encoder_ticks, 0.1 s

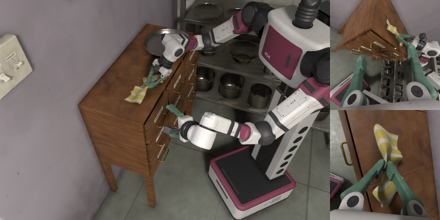R joints 20 39 99 -146 78 -12, 534 -302 945, 62 -1 -79, 31 -92 26, 2. L joints 40 2 88 61 -89 30, 549 -4 1007, 15 -87 -47, -12 -49 87, 100. Torso joints 797. Camera 813 620 1818, -24 -63 -74, -92 38 -3
2272,2487,3171,384,2935,1906,2,2500,2071,3045,2738,1033,2390,100,797

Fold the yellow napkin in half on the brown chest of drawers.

2271,2486,3172,380,2935,1906,0,2500,2071,3045,2738,1033,2390,100,797
